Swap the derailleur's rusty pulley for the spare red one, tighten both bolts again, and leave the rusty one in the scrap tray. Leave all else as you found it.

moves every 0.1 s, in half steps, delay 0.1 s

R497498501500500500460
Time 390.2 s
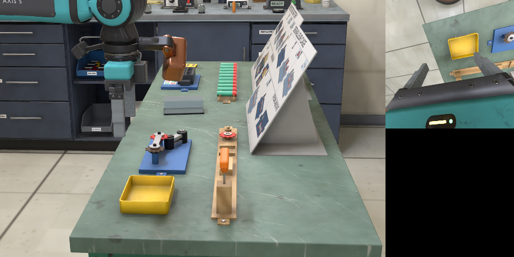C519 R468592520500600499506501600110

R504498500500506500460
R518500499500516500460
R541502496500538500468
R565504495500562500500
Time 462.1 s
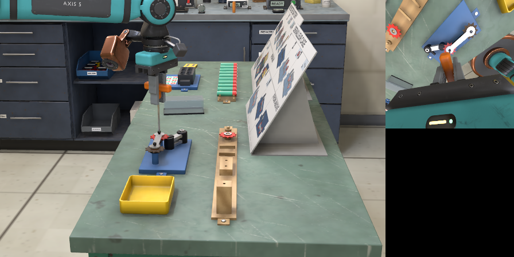C519 R477604600500600500441500420016

hold
hold
hold
R500486494500504500500
R505476487500508500500
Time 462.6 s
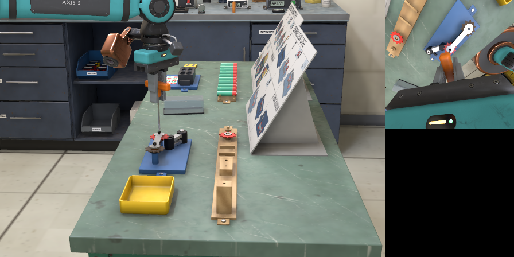C519 R477604600501600501436501423016

R514470467500516500500
R526472444500522500500
R539478412500530500500
R549486390500534500500
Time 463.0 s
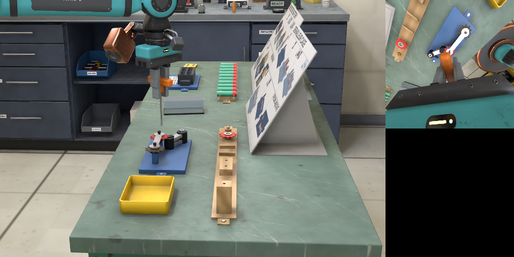C519 R481599593500600501428501430016

R552494377498538499500
R552496372498540499500
R550498371498540499500
R552498372498540499500
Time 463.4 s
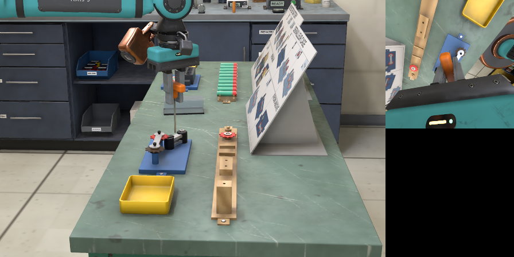C519 R491598572500600501414500449016

R552496377498538499500
R554496382498538499500
R554494384498538499500
R551494385498540499500
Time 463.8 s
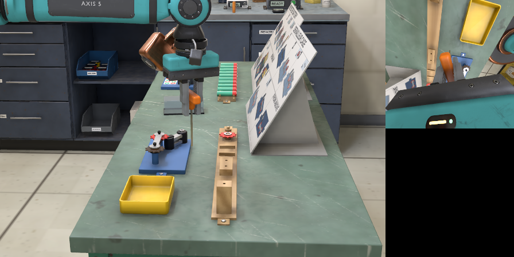C519 R501598550500600501404500471016

R548494386498540499500
R547498390498538499500
R542500401498532499500
R535504417498526499500
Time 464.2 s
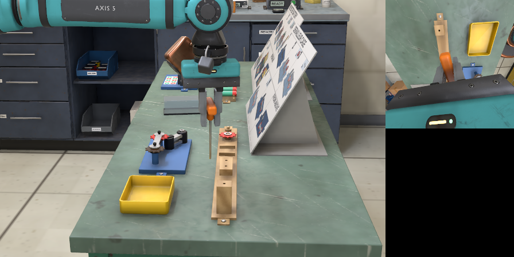C519 R511597530500600500400500496016

R523508445498518499500
R511512470498512499500
R502512490
R499508497
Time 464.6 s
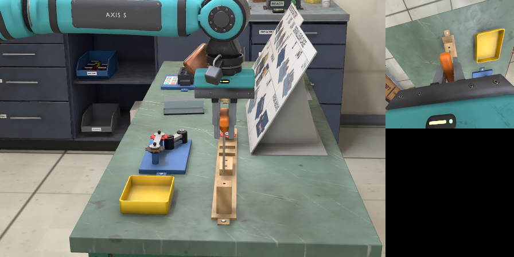C519 R515599520500600500400500507016

R498504499
hold
hold
R497498501
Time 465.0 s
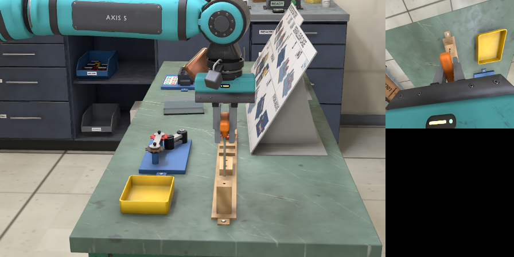C519 R515601520500600500400500507016

hold
hold
R497498501
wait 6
R499502502
R499508502
R499512502
R499512502
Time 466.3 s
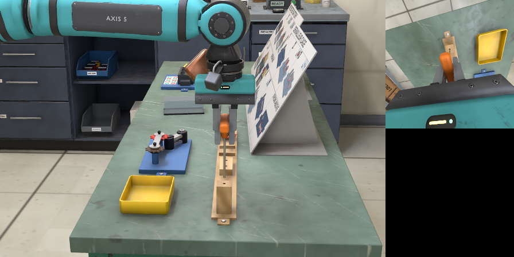C519 R515602520500600500400500507016

R500510500
R500508500
R498508499
R498506499
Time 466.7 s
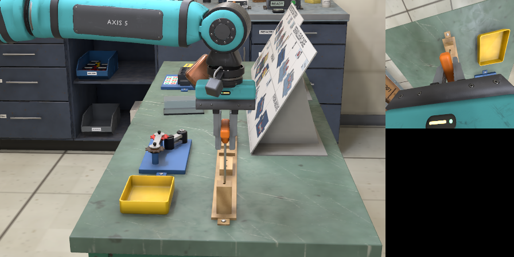C519 R515604520500600500400500507016

hold
hold
R498500499
R496492500
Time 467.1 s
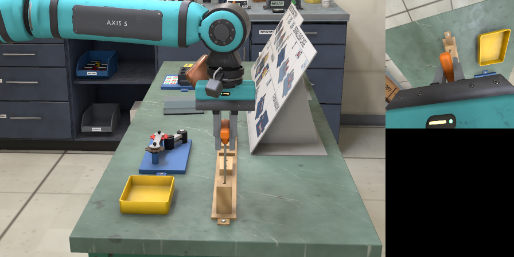C519 R515604520500600500400500507016

R496486500
R495482502
R497484503
R497488501
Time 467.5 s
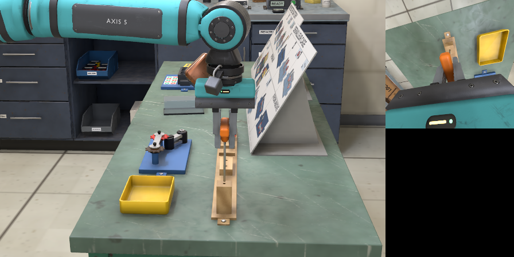C519 R515602520500600500400500507016

hold
R497494501
hold
hold
hold
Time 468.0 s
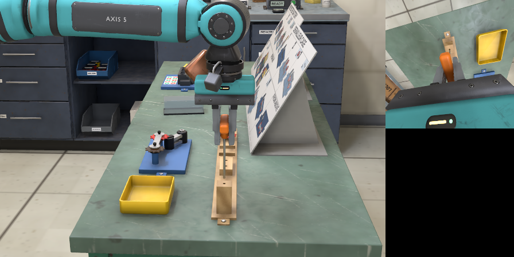C519 R515601520500600500400500507016

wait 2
R500502500
R500506500
R499510502
R499512502
R497510501
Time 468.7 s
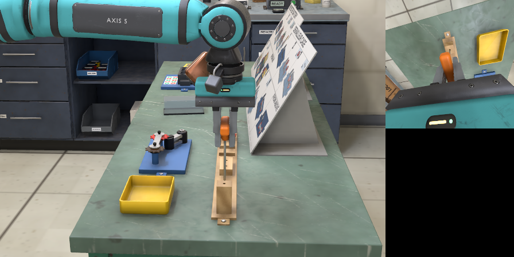C519 R515603520500600500400500507016

R497508501
R497506501
R497506501
hold
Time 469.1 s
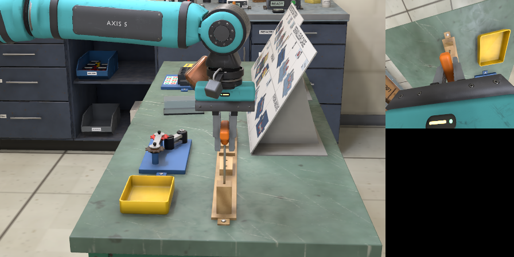C519 R515605520500600499400500507016

hold
hold
R496510498
R496526498
